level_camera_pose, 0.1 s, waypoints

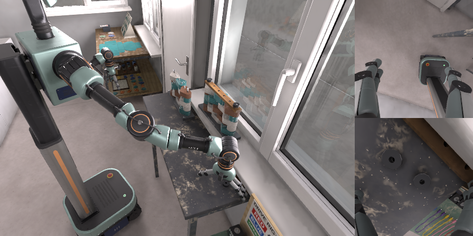R 180 780 507, 0 100 0, 86 -1 -51, 126, tips 0 -102 126, 12 103 128, -12 101 129. L -477 775 1377, 0 100 0, 65 0 -76, 126, tips 0 75 145, 12 -74 147, -12 -74 147. Base. Camera 782, 0 62 78, 100 0 0
R545695377500600500586499449126t500500500i500500500m500500500 L381694594500600500565500424126t500500500i500500500m500500500 B500500500

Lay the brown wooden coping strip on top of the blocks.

R544695377500600500588500453126i500499501m500502498
